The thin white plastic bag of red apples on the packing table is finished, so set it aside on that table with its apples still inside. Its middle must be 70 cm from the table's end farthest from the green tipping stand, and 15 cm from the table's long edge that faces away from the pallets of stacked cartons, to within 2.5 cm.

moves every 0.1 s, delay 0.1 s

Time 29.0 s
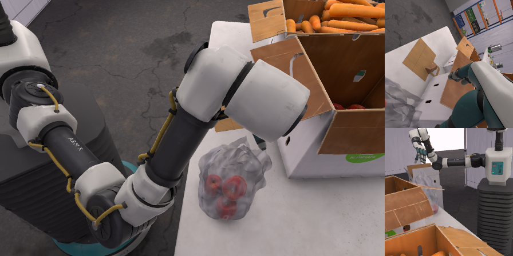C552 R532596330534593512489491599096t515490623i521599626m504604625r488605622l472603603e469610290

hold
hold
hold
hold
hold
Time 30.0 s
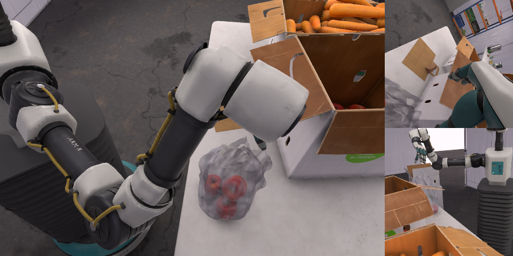C552 R532596330535593512489491599096t515490623i521600626m504604625r488605622l472603603e469610290

hold
hold
hold
hold
hold
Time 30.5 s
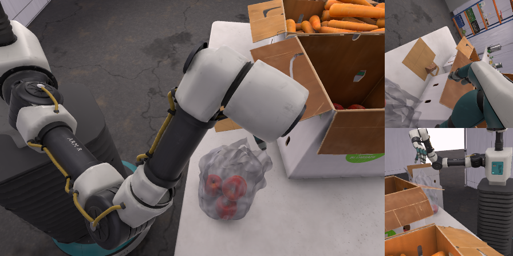C552 R532596330535593512489491599096t515490623i521600626m504604625r488605622l472603603e469610290

hold
hold
hold
hold
hold
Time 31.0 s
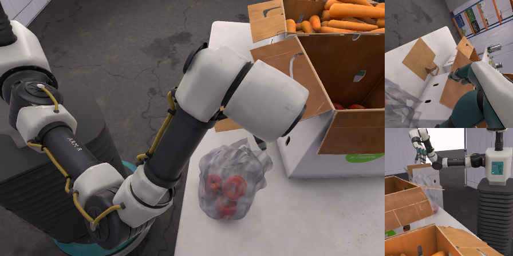C552 R532596330535593512489491599096t515490623i521600626m504604625r488605622l472603603e469610290

done
